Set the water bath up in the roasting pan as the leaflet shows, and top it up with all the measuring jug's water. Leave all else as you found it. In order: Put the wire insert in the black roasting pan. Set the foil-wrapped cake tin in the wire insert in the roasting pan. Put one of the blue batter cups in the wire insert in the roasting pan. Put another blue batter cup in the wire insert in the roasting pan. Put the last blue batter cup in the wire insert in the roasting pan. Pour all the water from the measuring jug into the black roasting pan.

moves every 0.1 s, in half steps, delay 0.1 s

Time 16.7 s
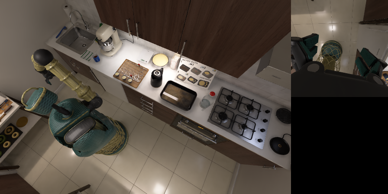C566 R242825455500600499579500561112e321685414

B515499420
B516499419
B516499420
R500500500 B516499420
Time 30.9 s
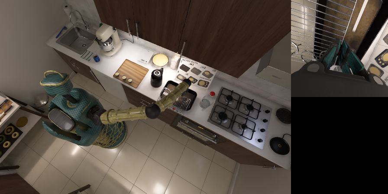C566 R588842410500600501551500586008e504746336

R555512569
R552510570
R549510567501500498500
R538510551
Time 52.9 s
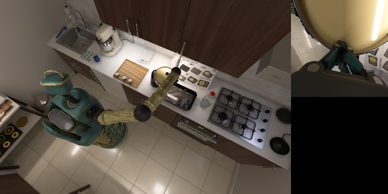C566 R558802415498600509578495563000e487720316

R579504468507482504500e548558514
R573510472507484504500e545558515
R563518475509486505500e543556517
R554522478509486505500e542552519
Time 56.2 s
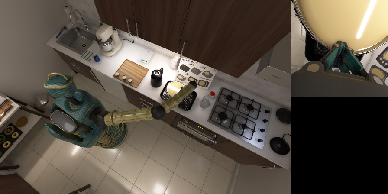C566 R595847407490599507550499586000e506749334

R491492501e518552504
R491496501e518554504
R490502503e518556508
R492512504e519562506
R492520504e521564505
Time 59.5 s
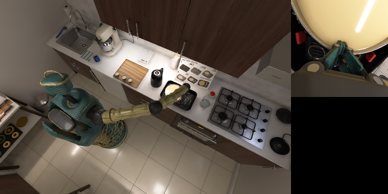C566 R593868409503600498550500587000e509758340

R503494492
R504484495
R501476496
R499472496
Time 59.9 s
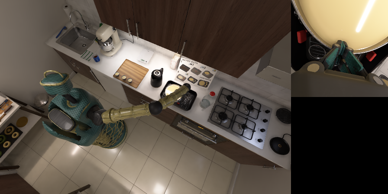C566 R593867408503600499550500587000e509757339

R499472496
R501474498
R500466500
R496454501
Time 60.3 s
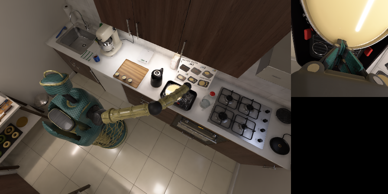C566 R594861407503600499550500587000e508754337

R485444501500502500500
R472444503500506500514
R445454507501512503508
R422468507503516503506
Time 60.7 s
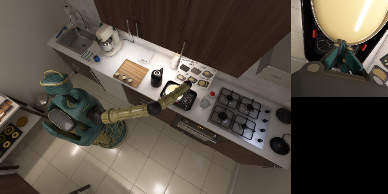C566 R591852407503600499552499586004e505748335

R403480507503520503500e477454456
R391486505503522505500
R387490502504524508500
R389490504504524506514
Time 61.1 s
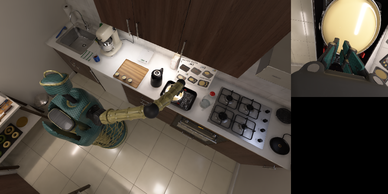C566 R568846409501600501565498576011e498734324

R387492508504522506511
R385492514504522506505e470458483
R389492517504522508500e472460490
R392494520504522508512e470458500
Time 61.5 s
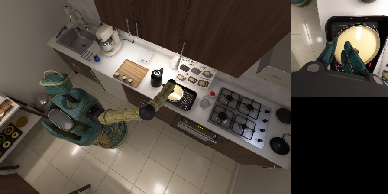C566 R544845412498600505577498564025e491724320

R392494525503522505500e470458509
R391496528503520503509e469458517
R393496535505520504500
R395498541504520506509
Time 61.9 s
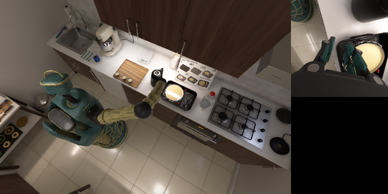C566 R521844417497600508586498551042e483714324

R396500545504518506500
R397502549505518504510
R398502552505516504500e464466555
R398502556505516504509e464470562
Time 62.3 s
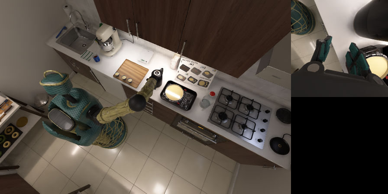C566 R501844426496599511592499539059e477707333

R402504558506516502500e460470569
R402508560505516504508
R401510561503514503500
R405512563504514501504
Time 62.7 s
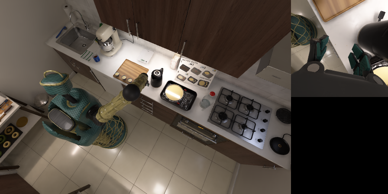C566 R480844438496599515596499527075e468700349

R406516565504514501500
R407520568503512503500
R409522568501510503500
R412526567501510503505
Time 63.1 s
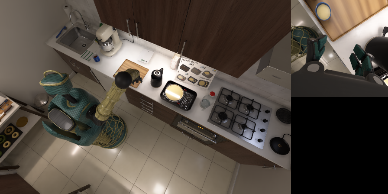C566 R458848453498599517599500516079e451695375

R413526570502510501500
R419524565502508501500
R437518548502506501500
R462512531502504501500
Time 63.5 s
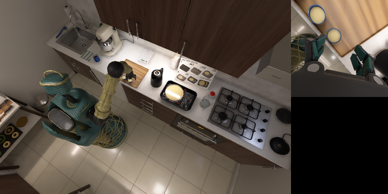C566 R442853465499599517600499510084e440696390

R482506515
R494502506501500503504
hold
hold
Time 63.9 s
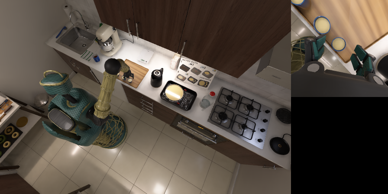C566 R437854470499598517600500507088e436697395

R498500499500500500497
R498500499
hold
hold
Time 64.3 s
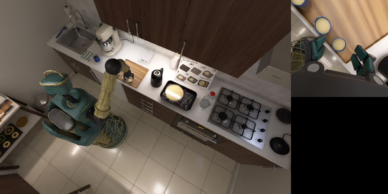C566 R437854470499598517600500507085e436697395

hold
R500500500
hold
R501502498
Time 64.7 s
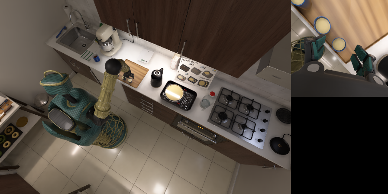C566 R437854470499598517600500507085e436697395

hold
R500502500
hold
hold
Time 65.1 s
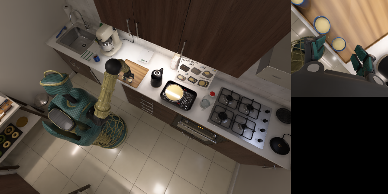C566 R437855469498598517600500507085e436697396

R500510500500500500497
R501524498500500500491
R501542498
R501554498
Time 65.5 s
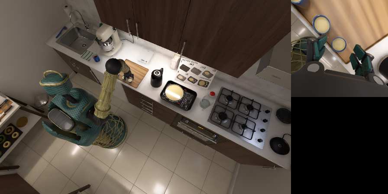C566 R438859469498598517600500507076e436700400

R499554502
R499548504
R499534504
R497520501501500498503
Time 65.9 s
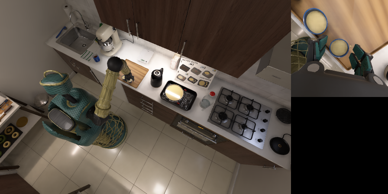C566 R438870470498599517600500507076e436706408

R498508499501500498503
R498502499500500500496
hold
R502500501500500500475
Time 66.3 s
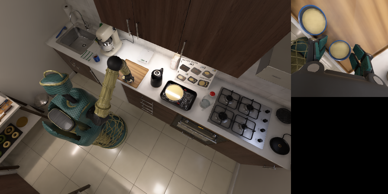C566 R437872470499599517600500508074e436706409

hold
R498498499
hold
hold
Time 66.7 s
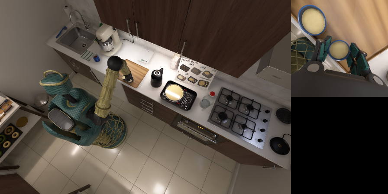C566 R438872470499599517600500508055e436706409

hold
R500496500
R500488500
R501472496
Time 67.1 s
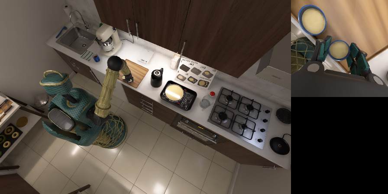C566 R438871470499599517600500508055e436706408

R504454495
R507438492
R512430489e519464432
R522436480500502500500
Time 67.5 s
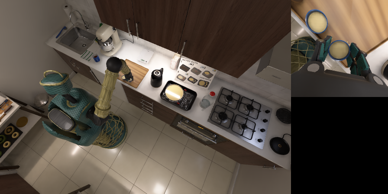C566 R439860469499598517600500508055e437699397

R535446472
R551460462499504502500
R562472454
R576484444500506500500
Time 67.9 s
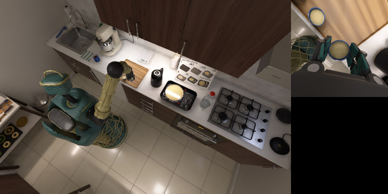C566 R448850462499598518600500505055e445694382

R584490438501506498500
R587494437499506497500
R589496437498506499500
R593496439498506499500
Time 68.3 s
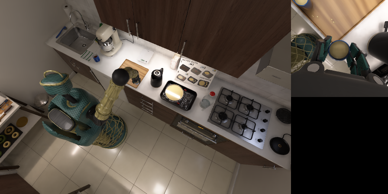C566 R466848448499598518600500501055e455694367

R595496437498506499500
R595496439499506497500
R591496442499506497500
R593496445e540520431
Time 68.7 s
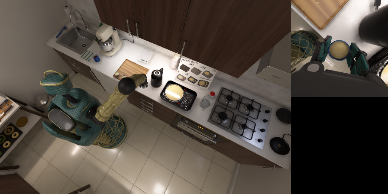C566 R486848434500598518600501497055e464697351

R597496444501504498500e541524429
R598496447501506498500e538526437
R597496451498506499500
R597496457498504499500
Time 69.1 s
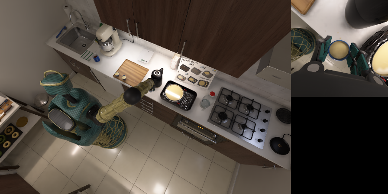C566 R507847422500598518600501494055e474704336

R599496464499504497500
R601498471499504497500
R601500475499504497500
R604500480501506498500
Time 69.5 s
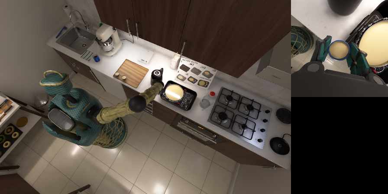C566 R526847415501598517600501491055e479709329

R604498487501506498500
R606498494501504498500e538548494
R606500500501504498500e540552501
R607500503501504498500e539552511
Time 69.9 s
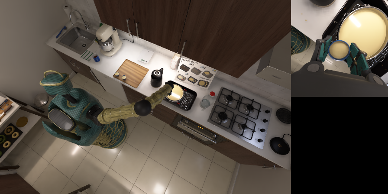C566 R552847412501598517599501488055e490722326

R607500507501504498500e537552521
R606500511501506498500e537554529
R606500513e536558536
R607502513501504498500e535562541
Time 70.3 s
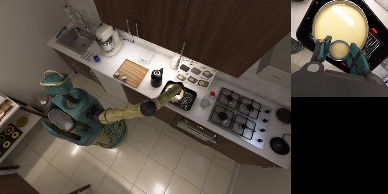C566 R576848413502598517599501484055e499735332

R608502511501504498500e535566548
R607502513501506496500e532570555
R601502513e529574558
R587500513499504497500e522572558
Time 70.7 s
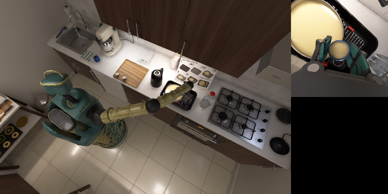C566 R600849414502598517598501481055e506751343

R566498512
R541498510
R516498508
R502494507
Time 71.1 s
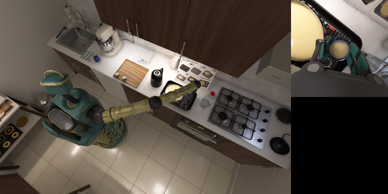C566 R613850415503599517598501479055e509761351

hold
hold
hold
hold
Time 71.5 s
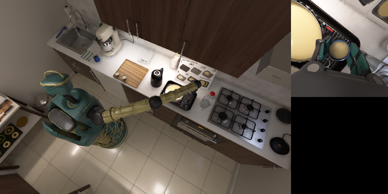C566 R613849416503599517598500479055e508760352

R499498497
hold
hold
R501500498
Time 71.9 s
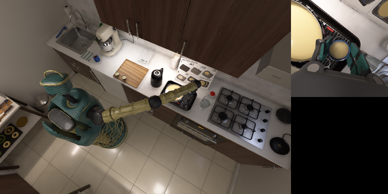C566 R613849416503599517598500479055e509761352

R499498497
hold
hold
hold
